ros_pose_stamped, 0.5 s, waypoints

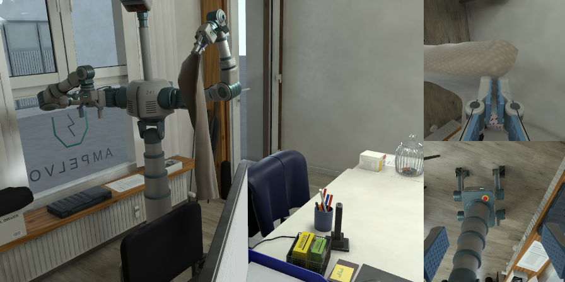R 361 -133 1173, 0 0 -100, 0 -100 0, 96. L 433 457 1477, 78 -15 -60, 54 -32 78, 4. Base. Camera 1841 1001 1539, -91 -32 -27, -32 95 -4
right_pose: {position: {x: 0.3611, y: -0.1327, z: 1.1733}, orientation: {x: -1.000, y: 0.000, z: 0.000, w: 0.001}}
right_gripper: {position: 0.0960}
left_pose: {position: {x: 0.4330, y: 0.4573, z: 1.4767}, orientation: {x: 0.746, y: 0.495, z: 0.319, w: 0.312}}
left_gripper: {position: 0.0042}
base: {forward: 0.0000, left: 0.0000, turn_left: 0.000}

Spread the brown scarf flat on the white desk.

right_pose: {position: {x: 0.3606, y: -0.1299, z: 1.1739}, orientation: {x: -1.000, y: 0.000, z: 0.000, w: 0.000}}
left_pose: {position: {x: 0.4322, y: 0.4608, z: 1.4761}, orientation: {x: 0.745, y: 0.495, z: 0.319, w: 0.313}}
left_gripper: {position: 0.0070}
base: {forward: -0.1022, left: 0.1200, turn_left: -0.068}
